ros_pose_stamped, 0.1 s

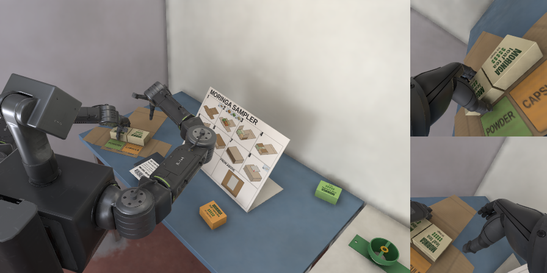R 671 8 954, 8 24 -97, 99 11 11, 74, tips 13 -4 104, 17 83 105, 4 82 105, -10 83 102, -24 83 88. L 641 155 823, 8 18 -98, -100 6 -7, 61, tips 13 -3 105, 18 -77 106, 3 -77 105, -11 -77 102, -22 -75 92. Base. Camera -355 -483 1709, 76 20 -62, 28 -96 4
right_pose: {position: {x: 0.6715, y: 0.0081, z: 0.9545}, orientation: {x: -0.655, y: -0.745, z: -0.118, w: 0.049}}
right_gripper: {position: 0.0738}
right_thumb: {thumb_x: 0.0130, thumb_y: -0.0040, thumb_z: 0.1043}
right_index: {index_x: 0.0172, index_y: 0.0826, index_z: 0.1053}
right_middle: {middle_x: 0.0035, middle_y: 0.0823, middle_z: 0.1048}
right_ring: {ring_x: -0.0101, ring_y: 0.0833, ring_z: 0.1024}
right_little: {little_x: -0.0237, little_y: 0.0830, little_z: 0.0884}
left_pose: {position: {x: 0.6406, y: 0.1545, z: 0.8233}, orientation: {x: -0.683, y: 0.723, z: 0.039, w: 0.092}}
left_gripper: {position: 0.0613}
left_thumb: {thumb_x: 0.0130, thumb_y: -0.0032, thumb_z: 0.1046}
left_index: {index_x: 0.0175, index_y: -0.0772, index_z: 0.1056}
left_middle: {middle_x: 0.0035, middle_y: -0.0770, middle_z: 0.1053}
left_ring: {ring_x: -0.0113, ring_y: -0.0773, ring_z: 0.1024}
left_little: {little_x: -0.0221, little_y: -0.0748, little_z: 0.0916}
base: {forward: 0.0000, left: 0.0000, turn_left: 0.000}

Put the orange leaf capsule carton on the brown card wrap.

right_pose: {position: {x: 0.6713, y: 0.0080, z: 0.9547}, orientation: {x: -0.655, y: -0.745, z: -0.118, w: 0.048}}
right_gripper: {position: 0.0742}
right_thumb: {thumb_x: 0.0131, thumb_y: -0.0048, thumb_z: 0.1043}
right_index: {index_x: 0.0171, index_y: 0.0822, index_z: 0.1053}
right_middle: {middle_x: 0.0036, middle_y: 0.0824, middle_z: 0.1048}
right_ring: {ring_x: -0.0101, ring_y: 0.0835, ring_z: 0.1024}
left_pose: {position: {x: 0.6406, y: 0.1545, z: 0.8237}, orientation: {x: -0.683, y: 0.723, z: 0.039, w: 0.092}}
left_gripper: {position: 0.0742}
left_thumb: {thumb_x: 0.0130, thumb_y: 0.0043, thumb_z: 0.1045}
left_index: {index_x: 0.0176, index_y: -0.0822, index_z: 0.1056}
left_middle: {middle_x: 0.0035, middle_y: -0.0825, middle_z: 0.1052}
left_ring: {ring_x: -0.0103, ring_y: -0.0833, ring_z: 0.1024}
left_little: {little_x: -0.0223, little_y: -0.0814, little_z: 0.0898}
base: {forward: 0.0000, left: 0.0002, turn_left: 0.000}
